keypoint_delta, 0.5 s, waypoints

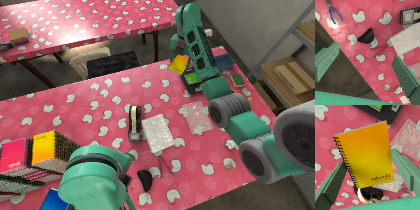R 116 575 542, 0 100 -1, 85 0 -53, 86. L -112 512 4, 0 100 0, 44 0 90, 104. Base. Camera 1602, 0 89 45, 100 0 0

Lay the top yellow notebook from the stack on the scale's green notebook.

R623648567546499536453500466 L500500500 B500500500
